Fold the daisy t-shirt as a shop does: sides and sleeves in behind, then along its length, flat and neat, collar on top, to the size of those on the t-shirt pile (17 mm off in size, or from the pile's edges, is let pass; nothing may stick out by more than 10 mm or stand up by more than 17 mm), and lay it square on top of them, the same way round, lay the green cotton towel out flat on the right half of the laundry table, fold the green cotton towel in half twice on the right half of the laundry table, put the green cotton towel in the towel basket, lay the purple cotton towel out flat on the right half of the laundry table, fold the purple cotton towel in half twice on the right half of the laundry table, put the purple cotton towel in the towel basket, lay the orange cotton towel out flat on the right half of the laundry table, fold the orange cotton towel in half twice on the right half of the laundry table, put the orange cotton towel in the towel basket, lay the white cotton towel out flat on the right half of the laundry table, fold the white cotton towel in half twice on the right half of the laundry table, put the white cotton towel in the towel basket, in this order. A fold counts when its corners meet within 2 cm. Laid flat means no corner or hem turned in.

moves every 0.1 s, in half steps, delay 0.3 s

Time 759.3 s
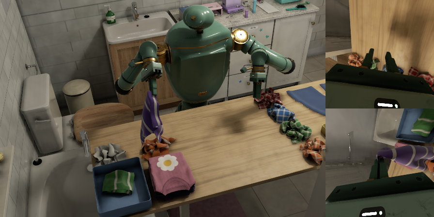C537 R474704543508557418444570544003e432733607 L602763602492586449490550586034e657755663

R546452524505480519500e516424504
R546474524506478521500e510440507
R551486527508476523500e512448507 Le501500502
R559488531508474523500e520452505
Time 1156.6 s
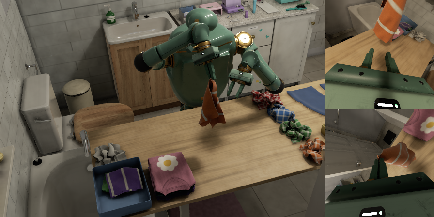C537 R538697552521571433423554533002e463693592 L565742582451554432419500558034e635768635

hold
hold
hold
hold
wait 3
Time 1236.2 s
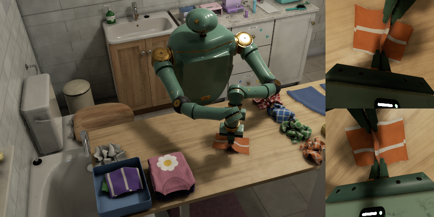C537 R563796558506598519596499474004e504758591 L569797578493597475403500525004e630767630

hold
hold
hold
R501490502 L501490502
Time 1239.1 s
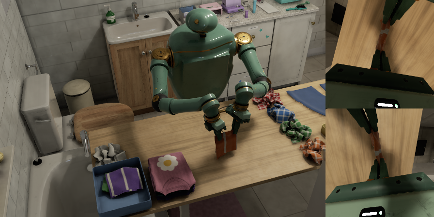C537 R546775543523597499544489411004e479747584 L564775552481596480455510589004e611754617

hold
hold
hold
hold
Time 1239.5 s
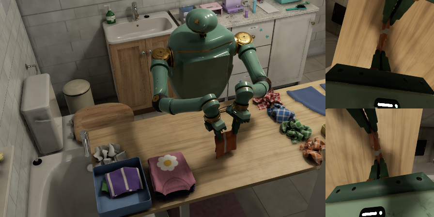C537 R546775543523597500544489411004e479747584 L565775552481596480454510588004e611754617

hold
hold
hold
hold
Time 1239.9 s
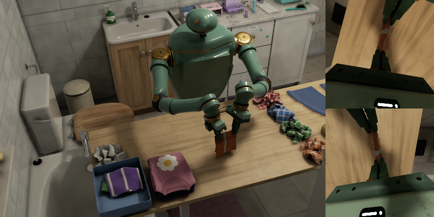C537 R546775543523597500544489411004e479747584 L565775552481596480454510588004e611754617

hold
hold
hold
R502500493495500497500 L503500495493502498500
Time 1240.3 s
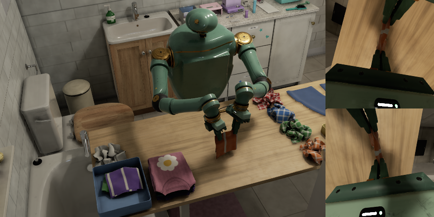C537 R546775543523597500544489411004e479747584 L565775552481596480454510588004e611754617

R506502484490500494500 L507500488488502495500
R507508481483500492500e500530508 L510500483483502490500
R507510479478500489500 L511500480478500488500
R504514484478500488500 L507502488476500488500e503526512
R500516492478500489500 L503506495476502490500
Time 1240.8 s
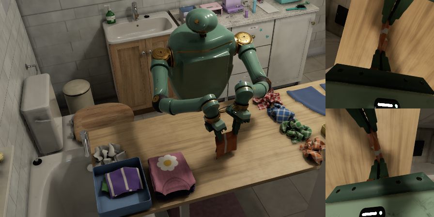C537 R546775541525597497544486411004e479748584 L565776551483596476455514588004e611755618

R496520501481500491500 L501514504481502491500
R494522510484500494500 L499522511485500492500
R489524513486502496500 L494524516488500493500
R486524518488500495500 L493522521490500493500
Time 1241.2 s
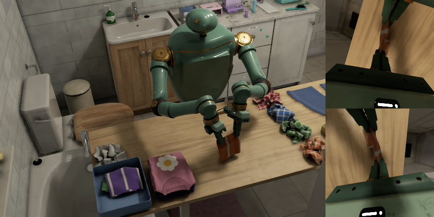C537 R548778538533593482542469415004e476756587 L566777548490591461458532585004e612759620

R484520523493500496500 L491520525492500494500
R482512526495500497500 L487514529493500496500
R483508528496500499500 L488512530
R483508530496500499500 L488510530498498499500
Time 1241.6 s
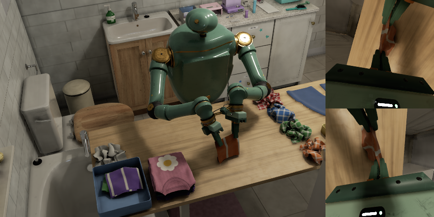C537 R546783541537589473541458419004e470764591 L565782551494588452460542581004e614765623

R485508529496502499500 L488510530497498497500
R485510529496502499500 L486512531495500495500
R485512527493500498500 L486512531495500495500
R484514525493500498500 L485510529495500497500
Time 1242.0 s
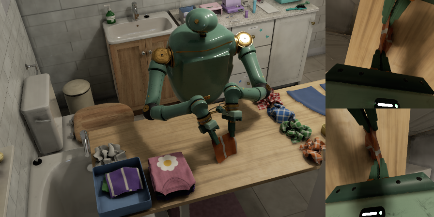C537 R544785546539587470540455420004e464768594 L562784556495586449460545580004e615770626

R485512521495500497500 L488510522495500497500
R489508513 L492508515
R494504508498500501500 L498504507498500499500
hold
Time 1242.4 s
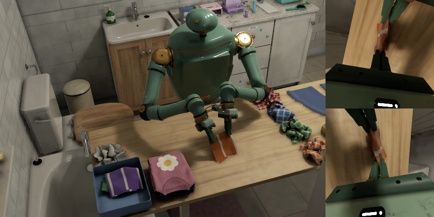C537 R541788552540585466538450422004e458771598 L559787562498584445461550578004e614773628

hold
hold
R497500505 L498498507
R495500512 L496498514
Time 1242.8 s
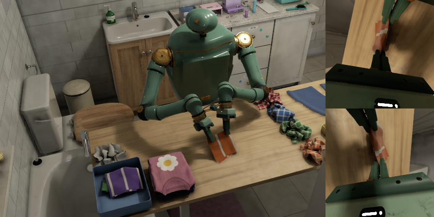C537 R540789554541584465538449423004e456772600 L558788564498583444462552577004e614775629

R490502517498500499500 L491498521499500498500
R488504522 L488498524498500499500
R486504525 L489500526498500499500
R484504525498500501500e483510515 L489502526498500499500
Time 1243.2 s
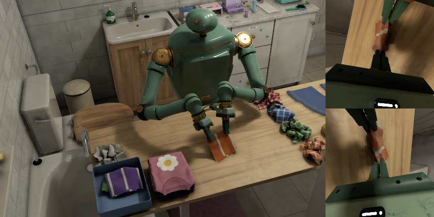C537 R539789556541584464538449423004e455772600 L558788566498582443462552577004e614775630

R484506525 L489506526
R486508525498500501500 L488508524499500498500
R491506519 L491506519
R493506512498502501500 L496504514499500498500
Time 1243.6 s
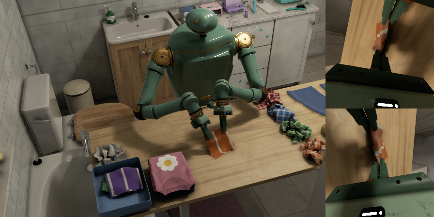C537 R536790561542583463538447424004e452774603 L555789571499581442462553576004e613777631

L498502507
R499500502
hold
hold
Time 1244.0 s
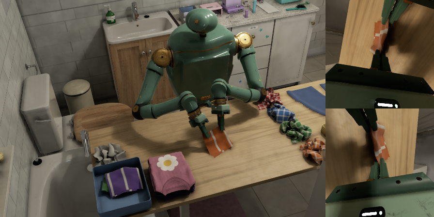C537 R535792564542582462537446424004e449775606 L553790574500581442463554575004e612779632

R497504505 L500504506498500501500
R494508510498500499500 L497508513498500499500
R492512517495500497500 L495512518497500497500
R489514520 L493516519495500497500
R487516520496500499500 L491518519
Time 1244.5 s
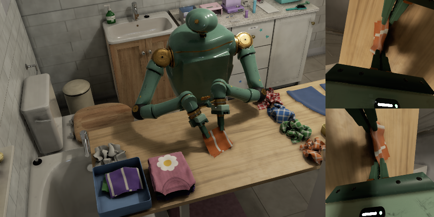C537 R535792565542583462537446424004e448776606 L553791575500581441463554575004e612779633

R489516520496500499500 L493518519498500499500
R489518520496500499500 L492518517495500497500
R491518519496500499500 L490520515
R490518517495500497500 L490520517497500497500
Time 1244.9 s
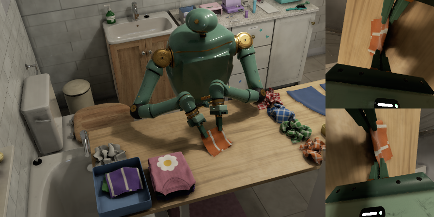C537 R533795568543581460537444426004e445778610 L551794578501579439463557574004e612782635

R490516517 L493520519495500497500
R489516520495500497500 L492520517
R489516520495500497500 L494520516495500497500
R489514520495500497500 L493518519495500497500
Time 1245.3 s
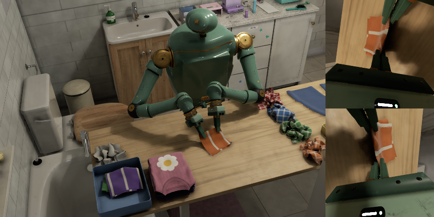C537 R531799572544579457536441428004e441780615 L550798582502578437464559572004e612784637

R489510520496500499500 L491514521495500497500
R492504517496500499500 L495508518
R494500510 L496504514498500499500
R495500505
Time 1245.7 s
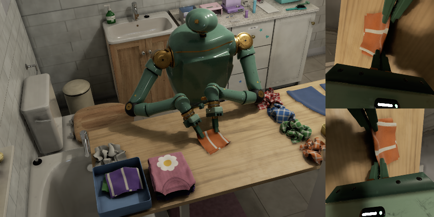C537 R528803577546576455535438430004e436781622 L548803586503575434465563570004e611787640

hold
hold
hold
R497498503500500500520 L499498504502500499520
